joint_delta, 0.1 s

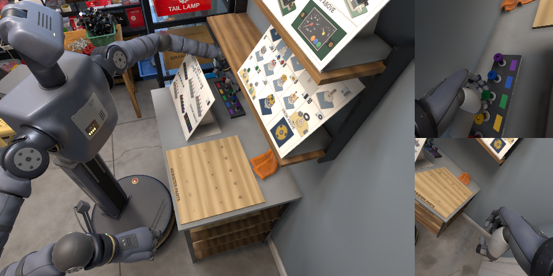R joints 36 77 -19 122 92 -74 -2, 441 -300 352, 0 0 -100, 76 65 0, 11, tips 17 28 107, 17 66 108, 6 43 74, -10 40 66, -21 39 60. L joints 19 72 -34 56 103 -45 -42, 450 651 65, -14 1 -99, -98 10 14, 19, tips 17 -30 124, 23 -64 125, 6 -64 125, -10 -40 62, -21 -39 56. Torso joints 789. Base. Camera 661 -401 1082, -19 55 -81, 95 31 -1

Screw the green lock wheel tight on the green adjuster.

R499500500499500501499501t500500500i500500500m500500499r500500500l500500499 L544462522425521404307485t498488496i499505499m500504499r500500497l500500499 B500500500
